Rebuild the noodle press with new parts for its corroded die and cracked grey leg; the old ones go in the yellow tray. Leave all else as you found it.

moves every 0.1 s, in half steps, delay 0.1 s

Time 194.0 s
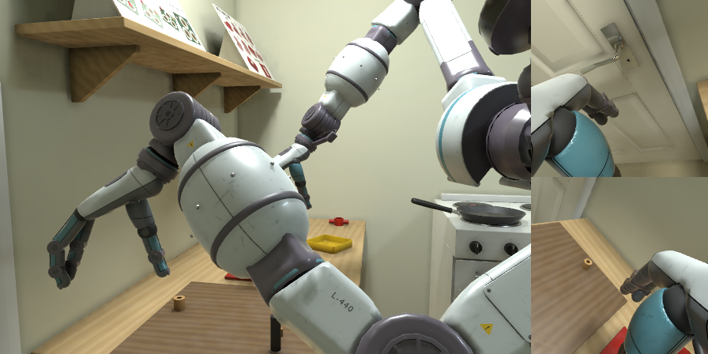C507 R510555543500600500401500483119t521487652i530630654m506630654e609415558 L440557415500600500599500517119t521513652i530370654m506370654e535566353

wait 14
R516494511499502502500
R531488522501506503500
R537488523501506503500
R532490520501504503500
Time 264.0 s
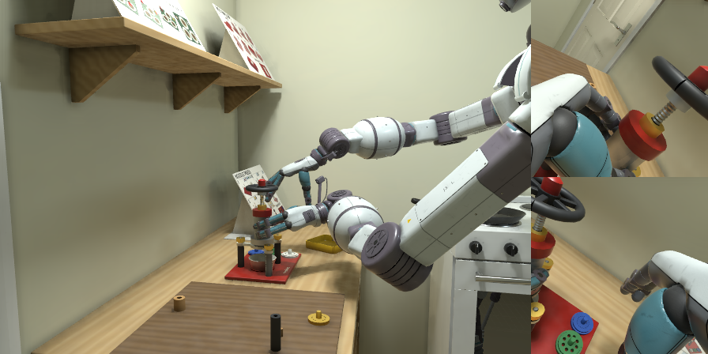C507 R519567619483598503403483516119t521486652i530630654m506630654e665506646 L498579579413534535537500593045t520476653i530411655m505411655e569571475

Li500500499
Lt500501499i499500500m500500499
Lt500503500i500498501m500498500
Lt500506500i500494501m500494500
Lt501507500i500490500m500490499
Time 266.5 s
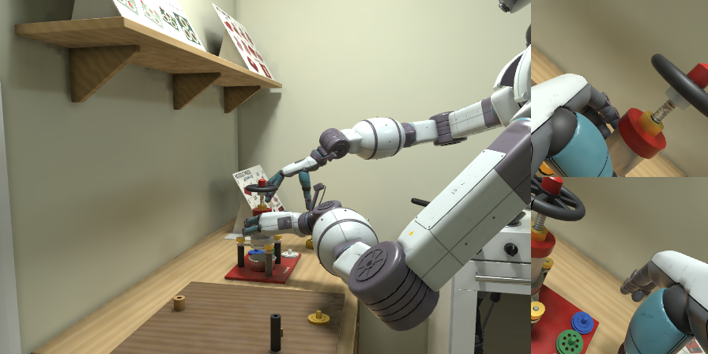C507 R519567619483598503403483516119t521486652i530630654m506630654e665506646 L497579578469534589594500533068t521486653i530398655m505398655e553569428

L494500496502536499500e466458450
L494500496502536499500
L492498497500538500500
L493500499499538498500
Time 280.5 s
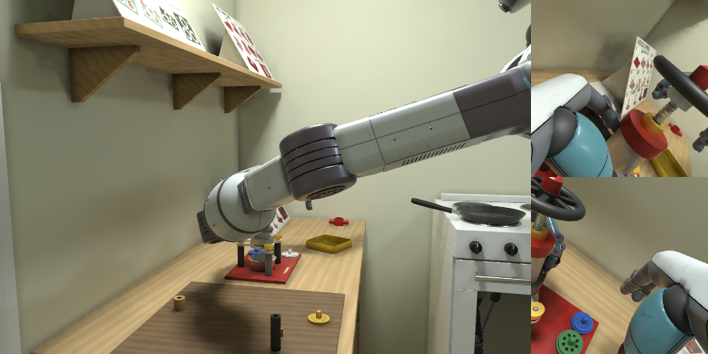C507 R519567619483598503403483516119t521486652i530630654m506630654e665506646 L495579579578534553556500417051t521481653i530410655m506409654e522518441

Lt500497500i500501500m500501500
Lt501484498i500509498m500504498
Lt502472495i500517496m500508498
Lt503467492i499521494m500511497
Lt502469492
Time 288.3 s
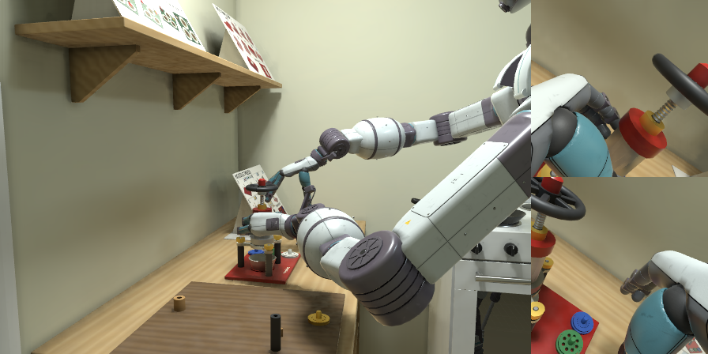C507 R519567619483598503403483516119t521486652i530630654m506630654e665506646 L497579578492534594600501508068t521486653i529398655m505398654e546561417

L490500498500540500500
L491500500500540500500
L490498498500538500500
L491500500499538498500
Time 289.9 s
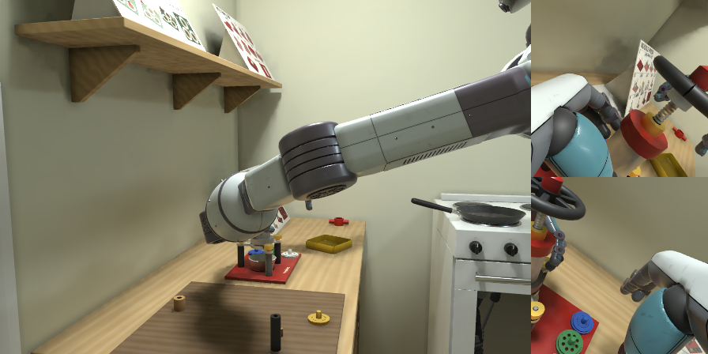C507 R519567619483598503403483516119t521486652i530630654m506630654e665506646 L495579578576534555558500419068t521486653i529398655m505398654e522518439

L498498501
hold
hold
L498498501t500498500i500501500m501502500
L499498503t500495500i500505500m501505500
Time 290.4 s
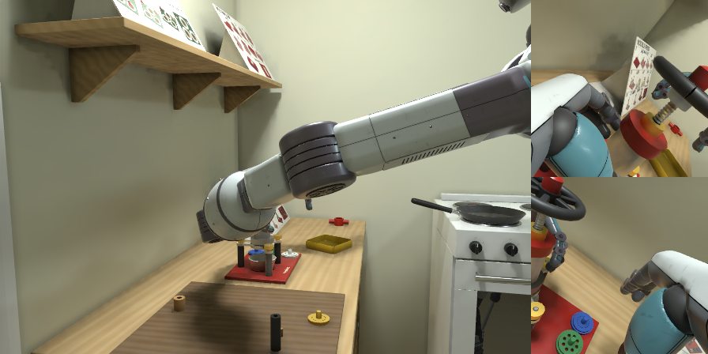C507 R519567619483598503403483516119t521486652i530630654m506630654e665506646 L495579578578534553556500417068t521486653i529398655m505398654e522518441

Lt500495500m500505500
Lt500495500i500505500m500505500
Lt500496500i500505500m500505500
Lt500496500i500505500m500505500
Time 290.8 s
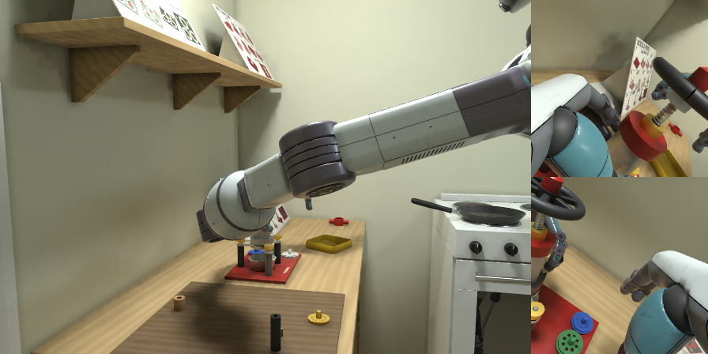C507 R519567619483598503403483516119t521486652i530630654m506630654e665506646 L495578579578534553556500417056t521480653i529404655m506404654e522517441

L500498500t500497500i500505500m500505500
Lt500497500i500506500m500505500
Lt500496500i500506500m500505500
Lt500501500i500506500m500505500
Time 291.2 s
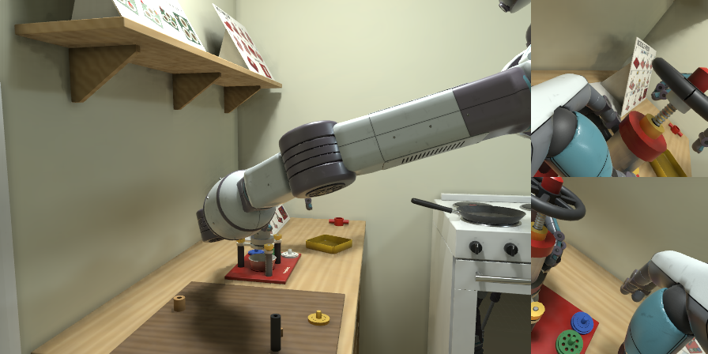C507 R519567619483598503403483516119t521486652i530630654m506630654e665506646 L495578579578534553556500417048t521478653i529410655m506409654e522517441

Lt500494499i500504499m500502499
Lt501480497i500512497m500505498
Lt503467492i500519494m500509496
Lt503465491i500521494m500511497
L501500497500492500500t503465490i500523493m500513496
L501500497500482500500
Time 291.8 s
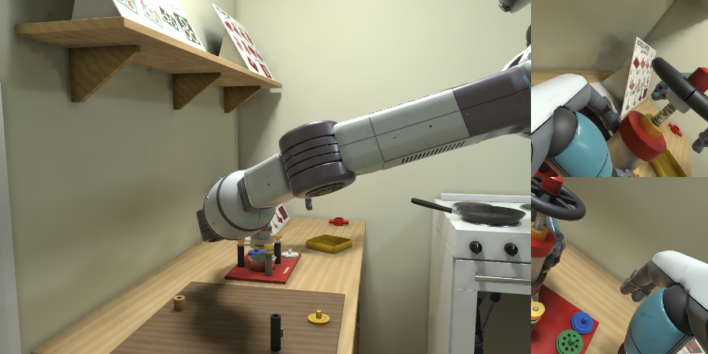C507 R519567619483598503403483516119t521486652i530630654m506630654e665506646 L495578579578534553556500417042t521475653i530413654m506411654e522517441

L504500495500472500500m501512497
L506500495500466500500
L506500495500464500500
L507498496500462500500
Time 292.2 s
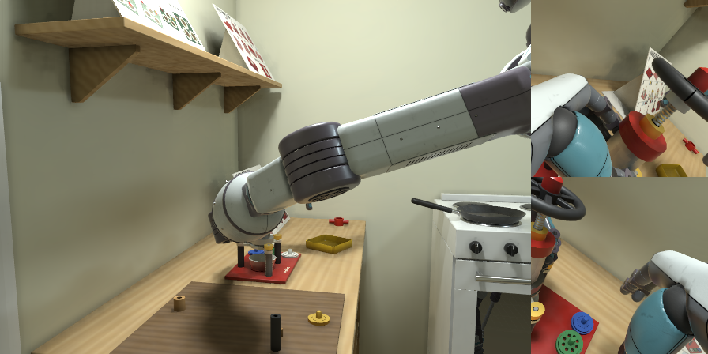C507 R519567619483598503403483515119t521486652i530630654m506630654e665506646 L495578578567534566570500429042t521475653i530413654m506412654e522518430

L507498496502462499500
L509498495502464499500
L510496497502464499500
L509496500503462501500
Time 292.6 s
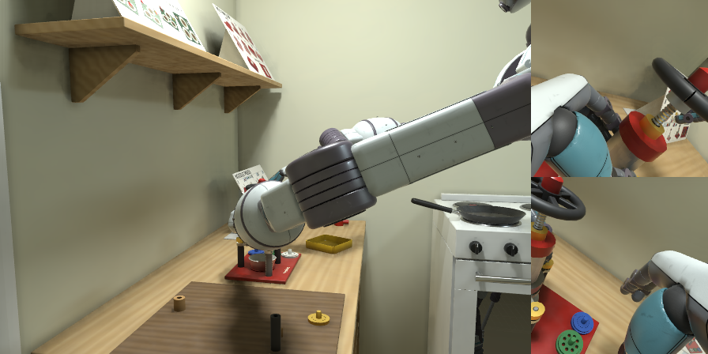C507 R519567619483598503403483516119t521486652i530630654m506630654e665506646 L496578578544535583588500453042t521475653i530413654m506412654e527530415

L509496500503462501500
L509496500503462501500e551590490
L510496502503462501500e552584500
L510496502503462501500e555584510
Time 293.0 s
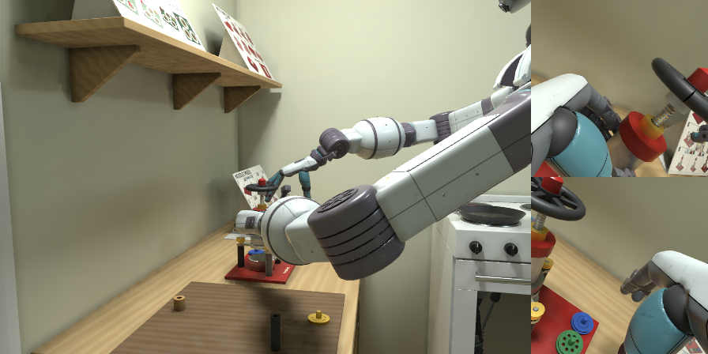C507 R519567619483598503403483516119t521486652i530630654m506630654e665506646 L496578578520535591598500479042t521475653i530413654m506412654e537548412

L511496503503464501500e556582521
L509496504503464501500e553574529
L509496504503462501500t505465490e549566538
L509496504503462501500
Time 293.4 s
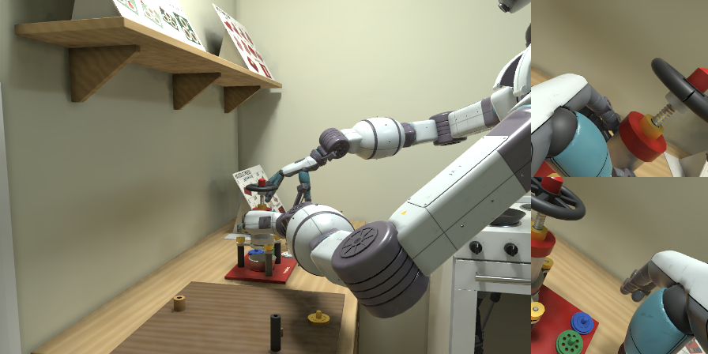C507 R519567619483598503403483515119t521486652i530630654m506630654e665506646 L496578577495535594600500505042t521475653i530413654m506412654e547562417

L508494507501462502500
L508494507501462502500
L508494507503462501500e540540565
L506494508503462501500e537534569
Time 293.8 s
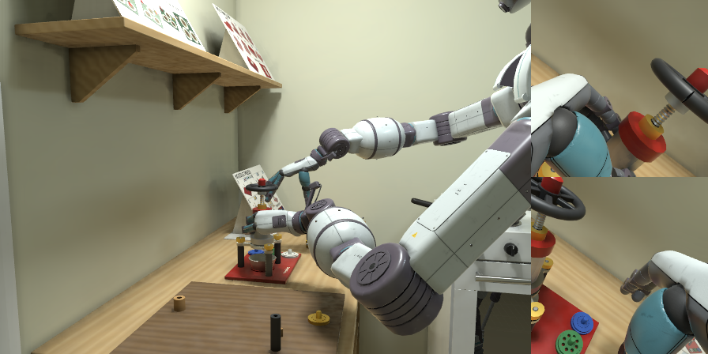C507 R519567619483598503403483516119t521486652i530630654m506630654e665506646 L497578577470535589595500532042t521475653i530413654m506412654e556572428

L506494508501462502500e536530574
L505494511501460502500e536526578
L505494511501460502500e536520583
L505494511501462502500e536514583
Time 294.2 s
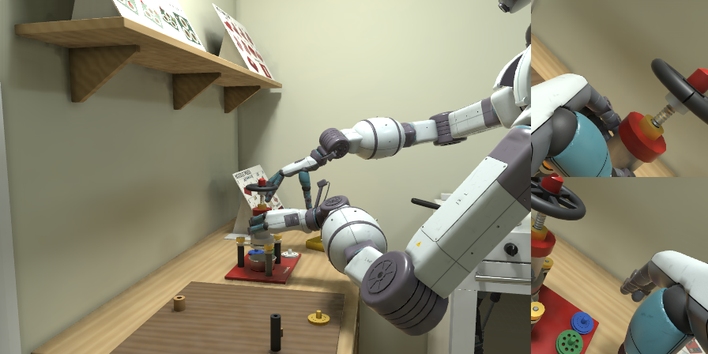C507 R519567619483598503403483516119t521486652i530630654m506630654e665506646 L497578578450535579584500554042t520475653i530413654m506412654e561577438

L504494512501462502500e534510584
L504494512501462502500e531504587
L502494513501462502500e529498588
L502492513501462502500e527492587
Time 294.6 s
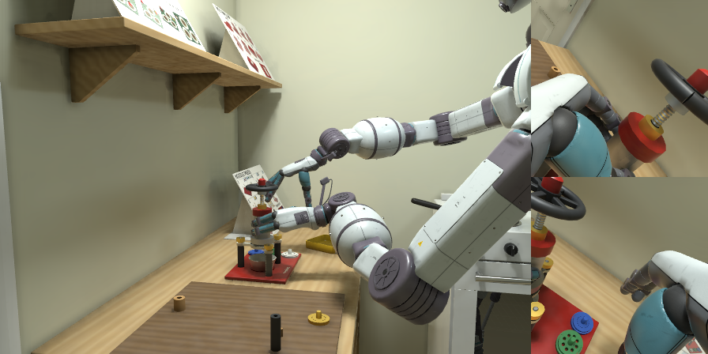C507 R519567619483598503403483516119t521486652i530630654m506630654e665506646 L498578578430535563567500574042t520475653i530413654m506412654e568579454

L502492513499466503500t507464490m500512496e520486579
L501492511499472503500e505478567
L500492509501478502500e493474548
L497492508501486502500e489476535
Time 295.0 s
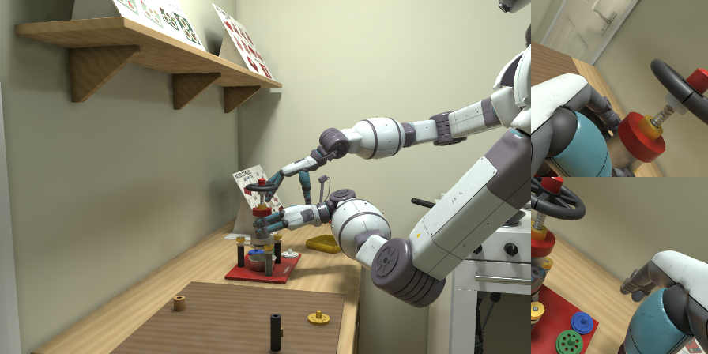C507 R519567619483598503403483516119t521486652i530630654m506630654e665506646 L498577578417535544547500588042t520475653i530413654m506412654e572577469

L497492508e492484520
L496492506500498500500e495492512
hold
L496492506501500502500
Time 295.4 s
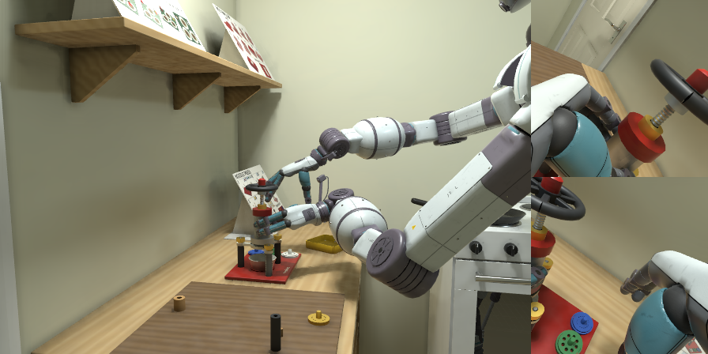C507 R519567619483598503403483516119t521486652i530630654m506630654e665506646 L498577578415535539541500591042t520475653i529413654m505412654e571574473

hold
hold
L496498506e493492504
L496504506t506473494i500517496m501509498e487490502
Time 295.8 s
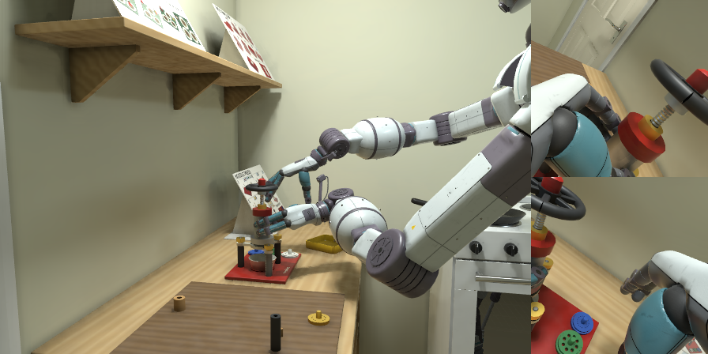C507 R519567619483598503403483516119t521486652i530630654m506630654e665506646 L498577578414535538541500591042t520475653i529413654m505412654e571574473

L496504505t502491499i500506499m500503499e489492501
Lt499500500i499500500m499500500
Lt499500500i500499500m499499500
Lt499500500m500499500
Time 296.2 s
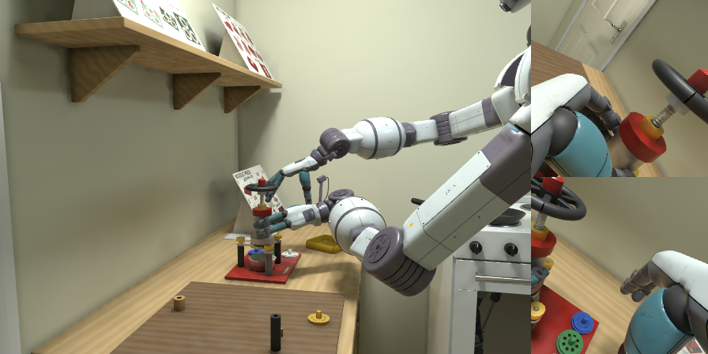C507 R520567619483598503403483516119t521486652i530630654m506630654e665506646 L498578578414534538541500591045t520477653i529412655m505411654e569573473

Lt500501500i500499500
Lt500502500i500498500m500498500
Lt501506500i500493500m500493500
L501500502t501508500i500490500m501489500
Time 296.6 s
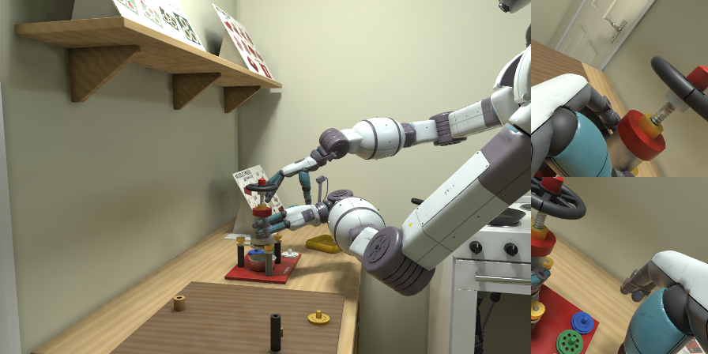C507 R519567619483598503403483516119t521486652i530630654m506630654e665506646 L498578579414534539541500591049t520478653i530409655m505408654e569573473

Li500491500
Lm500496500
hold
L500498500500502500500
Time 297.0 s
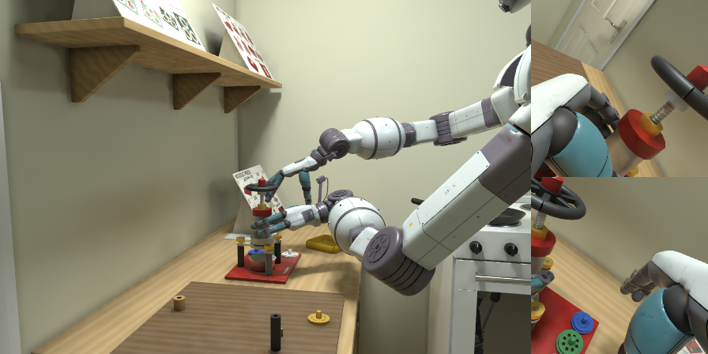C507 R519567619483598503403483516119t521486652i530630654m506630654e665506646 L498578579414534539541500591066t521485653i530399655m506398654e569573473

L499498498500508500500i500499500m500499500
L498500496500516500500e502516465
L495500496500526500500e506526445
L495500494500534500500e495524428
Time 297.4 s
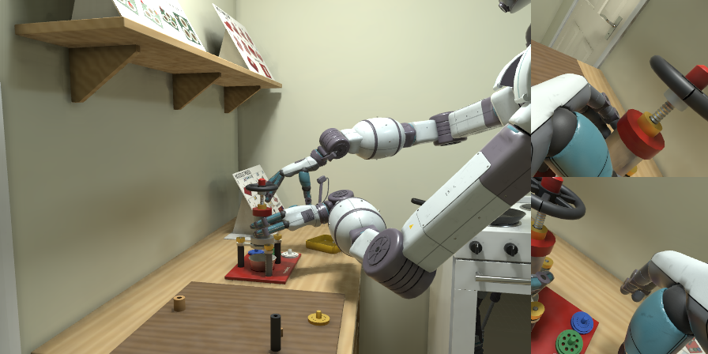C507 R519567619483598503403483516119t521486652i530630654m506630654e665506646 L498578579418535545548500588067t521486653i530398655m506398654e570576467

L494498492501538502500e479512419
L495498491501538502500e472502415
L495498494501538502500e469496417
L495498494500538500500e467492418
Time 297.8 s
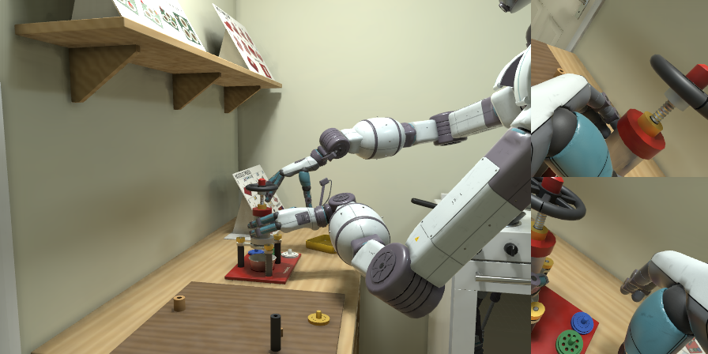C507 R519567619483598503403482516119t521486652i530630654m506630654e665506646 L497578578432534565569500572068t521486653i530398655m506398654e565577450

L495500494500540500500e465488419
L493496495500540500500e464480422
L493498495500538500500e464474426
L494498496502538499500e464470429
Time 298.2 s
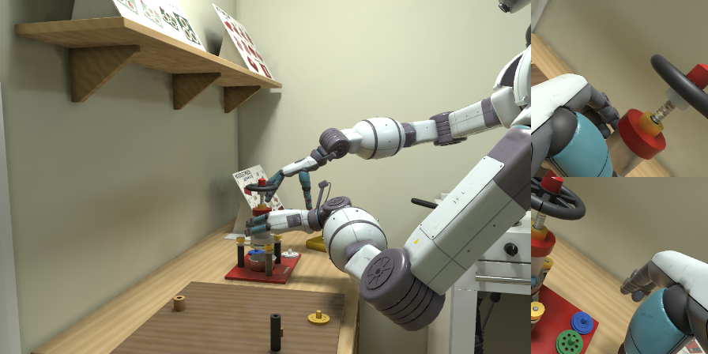C507 R519567619483598503403483516119t521486652i530630654m506630654e665506646 L497578578453535581586501550068t521486653i530398655m506398654e558574435

L494500496502540499500e463466431
L491498496500540500500e462462434
L491496496500538500500e460456440
L493500495500538500500e461452446
